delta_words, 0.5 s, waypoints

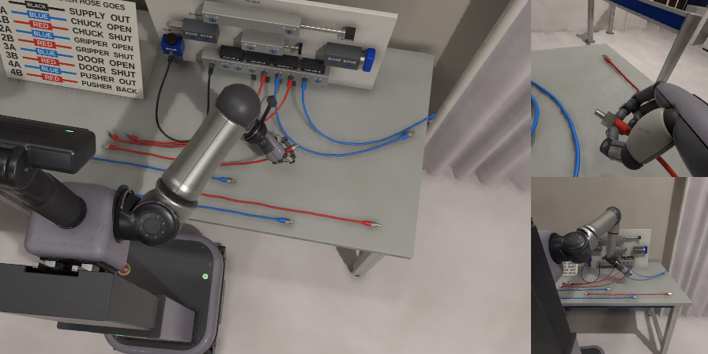R 45 1426 525, 56 80 23, 37 1 -93, 4, tips 14 26 91, 15 48 92, 6 36 56, -9 35 51. Base. Camera 2281, -2 95 30, 100 2 0

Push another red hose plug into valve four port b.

R right 44 up 24 away 64 tipaway 4 ccw 31 tipleft 15 close 4t500503499i500497498m500501500r500500499
